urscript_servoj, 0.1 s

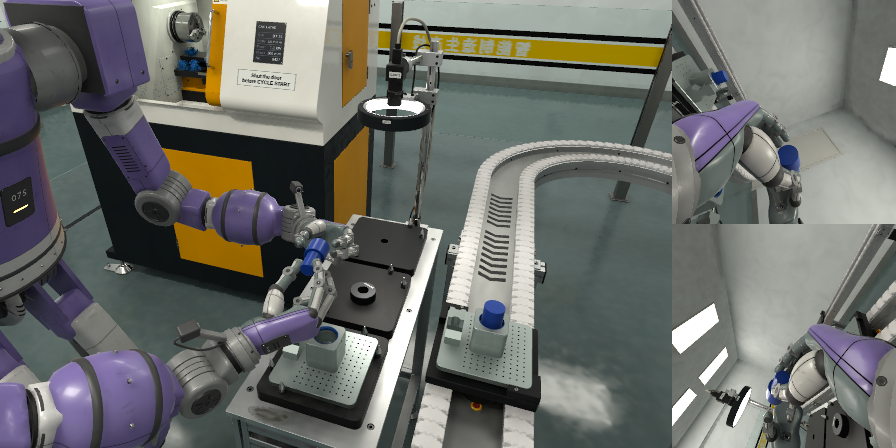R joints 68 28 -90 81 -120 -41 -86, 492 86 966, -7 94 34, 100 8 0, 15, tips 16 30 124, 24 59 126, 6 60 125, -10 43 56. L joints 23 13 9 85 123 -60 0, 483 154 964, 6 -94 34, -100 -7 0, 45, tips 15 -15 125, 24 -76 126, 7 -75 125, -10 -40 66. Torso joints 460. Camera 725 -436 1396, -29 80 -52, 94 34 0
servoj([1.1864, 0.4865, -1.5657, 1.4140, -2.0860, -0.7114, -1.5030]) # right
rq_move(216) # right
set_thumb([0.016, 0.030, 0.124]) # right
set_index([0.024, 0.059, 0.126]) # right
set_middle([0.006, 0.060, 0.125]) # right
set_ring([-0.010, 0.043, 0.056]) # right
servoj([0.3991, 0.2260, 0.1640, 1.4884, 2.1393, -1.0422, 0.0009]) # left
rq_move(135) # left
set_thumb([0.015, -0.015, 0.125]) # left
set_index([0.024, -0.076, 0.126]) # left
set_middle([0.007, -0.075, 0.125]) # left
set_ring([-0.010, -0.040, 0.066]) # left
set_torso([0.460])

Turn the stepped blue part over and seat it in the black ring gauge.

servoj([1.1865, 0.4869, -1.5654, 1.4148, -2.0859, -0.7114, -1.5032]) # right
rq_move(255) # right
set_thumb([0.017, 0.052, 0.117]) # right
set_index([0.022, 0.046, 0.121]) # right
set_middle([0.005, 0.050, 0.120]) # right
servoj([0.3987, 0.2132, 0.1253, 1.5113, 2.1328, -0.9961, -0.0044]) # left
rq_move(186) # left
set_thumb([0.015, -0.024, 0.125]) # left
set_index([0.024, -0.063, 0.126]) # left
set_middle([0.007, -0.063, 0.125]) # left
set_ring([-0.010, -0.040, 0.067]) # left
